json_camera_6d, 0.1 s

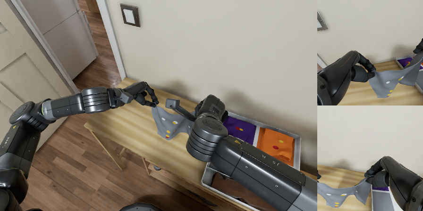R 134 19 572, -10 19 98, 64 -74 21, 0, tips 14 39 125, 25 50 126, 5 49 127, -10 43 56, -22 42 51. L -18 -12 650, 60 49 64, -32 87 -36, 0, tips 15 -38 125, 25 -49 125, 8 -53 127, -10 -43 56, -22 -42 51. Base. Camera 1613, -5 -58 -81
{"right": {"position": [0.134, 0.019, 0.572], "rotation": [-0.762, -0.646, 0.043, 0.639, -0.741, 0.206], "gripper": 0.000, "thumb": [0.014, 0.039, 0.125], "index": [0.025, 0.050, 0.126], "middle": [0.005, 0.049, 0.127], "ring": [-0.010, 0.043, 0.056], "little": [-0.022, 0.042, 0.051]}, "left": {"position": [-0.018, -0.012, 0.650], "rotation": [0.733, -0.014, -0.680, -0.322, 0.874, -0.365], "gripper": 0.000, "thumb": [0.015, -0.038, 0.125], "index": [0.025, -0.049, 0.125], "middle": [0.008, -0.053, 0.127], "ring": [-0.010, -0.043, 0.056], "little": [-0.022, -0.042, 0.051]}, "base": [0.000, 0.000, 0.000]}

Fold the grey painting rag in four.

{"right": {"position": [0.134, 0.028, 0.576], "rotation": [-0.810, -0.586, -0.028, 0.562, -0.789, 0.248], "gripper": 0.000, "thumb": [0.017, 0.057, 0.119], "index": [0.022, 0.042, 0.123], "middle": [0.005, 0.040, 0.121], "ring": [-0.011, 0.043, 0.056], "little": [-0.021, 0.041, 0.051]}, "left": {"position": [-0.023, -0.020, 0.646], "rotation": [0.759, 0.094, -0.644, -0.383, 0.864, -0.327], "gripper": 0.000, "thumb": [0.016, -0.058, 0.118], "index": [0.022, -0.041, 0.122], "middle": [0.006, -0.043, 0.121], "ring": [-0.010, -0.043, 0.056], "little": [-0.021, -0.042, 0.052]}, "base": [0.000, 0.000, 0.000]}
